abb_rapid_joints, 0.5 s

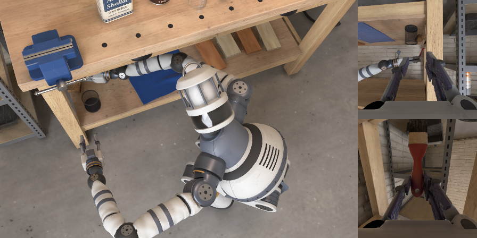R joints 129 17 69 48 -43 16 -34, 853 -98 194, 92 35 -18, -36 93 0, 29. L joints 157 59 49 103 4 -9 -94, 635 165 212, 58 -69 -43, 76 64 -1, 40. Torso joints 7. Camera 210 491 1664, 7 -37 -93, -92 -39 8
T_ROB_R: MoveAbsJ [129.2,17.2,68.8,48.1,-42.7,15.5,-34.3], vmax, fine, tool0;
T_ROB_R: g_MoveTo 29.4;
T_ROB_L: MoveAbsJ [156.8,58.6,49.1,103.0,4.2,-9.3,-93.6], vmax, fine, tool0;
T_ROB_L: g_MoveTo 40.0;
Set_torso [6.5];

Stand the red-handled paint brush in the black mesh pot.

T_ROB_R: MoveAbsJ [129.6,24.9,67.4,60.3,-39.1,20.5,-39.4], vmax, fine, tool0;
T_ROB_R: g_MoveTo 0.0;
T_ROB_L: MoveAbsJ [157.1,58.6,48.9,103.1,4.2,-9.3,-93.5], vmax, fine, tool0;
Set_torso [4.6];
